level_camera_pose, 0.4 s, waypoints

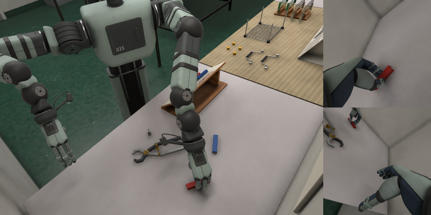R -362 563 421, -1 100 0, 49 0 -87, 81, tips 13 -10 103, 18 89 104, 3 89 105, -11 90 102. L 44 658 336, 2 100 -3, -28 4 96, 11, tips 13 -29 104, 20 -52 105, 5 -52 105, -8 -34 54. Base. Camera 675, -7 69 72, 99 11 0
R409641355499600500549500413081t500500500i500500500m500500500r500500500 L511664334502600497472504596011t500500500i500500500m500500500r500500500 B500500500

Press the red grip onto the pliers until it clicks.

L511662334502600496472504596000t503472486i498515494m499514493r500500497
